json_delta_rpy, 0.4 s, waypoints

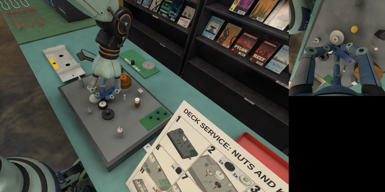R 303 63 882, -30 -1 -95, 95 2 -30, 21, tips 0 -18 145, 17 9 145, -16 8 146. Base. Camera 138 -286 1295, 49 45 -75, 72 -69 6

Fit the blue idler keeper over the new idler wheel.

{"arm": {"position": {"x": 0.2, "y": -3.4, "z": 29.1}, "grip": 0.13, "thumb": {"thumb_x": 0.0, "thumb_y": -0.3, "thumb_z": 0.5}, "index": {"index_x": -2.6, "index_y": -0.3, "index_z": -0.6}, "middle": {"middle_x": 2.1, "middle_y": -0.6, "middle_z": -0.6}}, "base": {"forward": -0.1, "left": -0.1, "turn_left": 0.0}}
